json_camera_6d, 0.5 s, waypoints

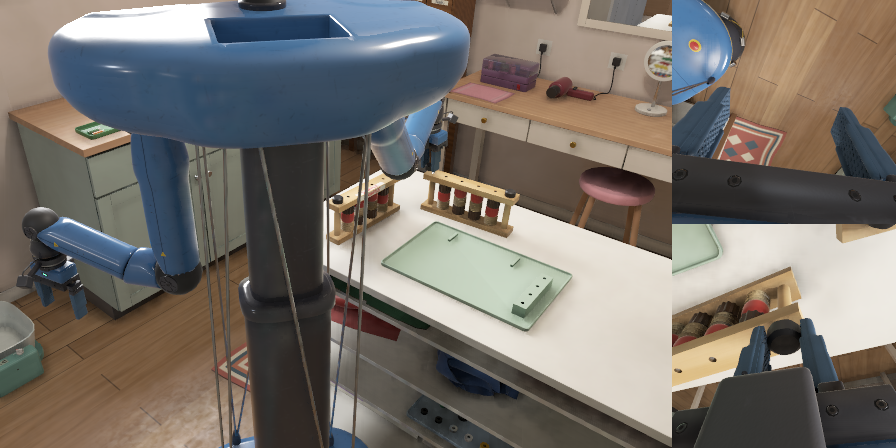R 293 -184 1865, 8 80 59, -69 -38 62, 31. L -638 192 1407, -2 85 52, -90 -23 36, 94. Base. Camera 1768, 2 -85 -52
{"right": {"position": [0.293, -0.184, 1.865], "rotation": [-0.721, 0.457, -0.521, -0.688, -0.383, 0.616], "gripper": 0.031}, "left": {"position": [-0.638, 0.192, 1.407], "rotation": [-0.426, 0.465, -0.776, -0.905, -0.234, 0.356], "gripper": 0.094}, "base": [0.000, 0.000, 0.000]}

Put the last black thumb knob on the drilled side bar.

{"right": {"position": [0.300, -0.187, 1.871], "rotation": [-0.722, 0.457, -0.519, -0.687, -0.384, 0.617], "gripper": 0.000}, "left": {"position": [-0.639, 0.192, 1.407], "rotation": [-0.426, 0.465, -0.776, -0.905, -0.234, 0.356], "gripper": 0.094}, "base": [0.000, 0.000, 0.000]}
